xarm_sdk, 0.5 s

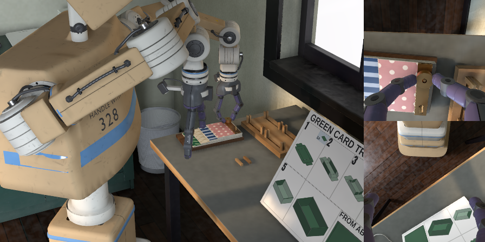R 283 22 313, 0 0 -100, 0 100 0, 126, tips 0 -74 146, 0 74 147. L 245 635 50, 0 0 -100, 72 69 0, 20, tips 0 19 145, 0 -18 146. Base. Camera 587 -1194 1015, -24 85 -46, 97 26 -2
right.set_servo_cartesian([283.0, 22.0, 313.2, -179.9, -0.1, -180.0])
right.set_gripper_position(850)
right.move_thumb(0.0, -74.4, 146.1)
right.move_index(0.0, 73.6, 146.7)
left.set_servo_cartesian([245.0, 635.2, 49.5, -180.0, 0.0, 134.0])
left.set_gripper_position(132)
left.move_thumb(0.0, 18.5, 145.4)
left.move_index(0.0, -17.6, 146.2)
base.move(0.0, 0.0, 0.0)

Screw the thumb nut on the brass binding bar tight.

right.set_servo_cartesian([283.1, 22.1, 313.2, -179.9, -0.1, -180.0])
left.set_servo_cartesian([244.1, 635.4, 47.4, -179.8, -0.1, 114.2])
left.set_gripper_position(8)
left.move_thumb(0.0, -6.6, 133.4)
left.move_index(0.0, 19.6, 125.2)
base.move(0.1, 0.0, 0.0)
